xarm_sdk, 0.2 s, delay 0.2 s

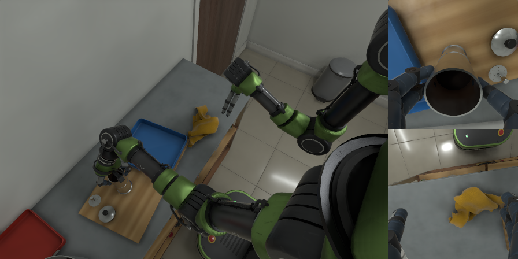R 397 -271 223, 0 0 -100, 0 100 0, 126, tips 0 -75 146, 12 74 147, -12 74 147. L 590 265 134, -2 -2 -100, 18 98 -2, 50, tips 0 35 144, 12 -33 146, -12 -31 146. Base. Camera 201 342 978, 28 -44 -85, -80 -60 4
right.set_servo_cartesian([397.2, -270.9, 222.9, 179.8, 0.1, -179.8])
right.set_gripper_position(850)
right.move_thumb(0.0, -74.9, 145.6)
right.move_index(11.5, 73.6, 146.7)
right.move_middle(-11.5, 73.7, 146.7)
left.set_servo_cartesian([590.1, 264.5, 134.4, -178.9, -0.9, 169.8])
left.set_gripper_position(336)
left.move_thumb(0.0, 34.8, 144.4)
left.move_index(11.5, -33.1, 146.2)
left.move_middle(-11.5, -31.0, 146.4)
base.move(0.0, 0.0, 0.0)

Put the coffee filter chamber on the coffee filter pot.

right.set_servo_cartesian([397.3, -270.8, 223.0, 179.8, 0.1, -179.8])
left.set_servo_cartesian([588.7, 264.6, 125.6, -178.8, -1.1, 169.8])
left.set_gripper_position(236)
left.move_thumb(0.0, 8.1, 136.6)
left.move_index(11.5, -9.3, 139.4)
left.move_middle(-11.5, -9.0, 140.6)
base.move(-0.1, 0.0, 0.0)
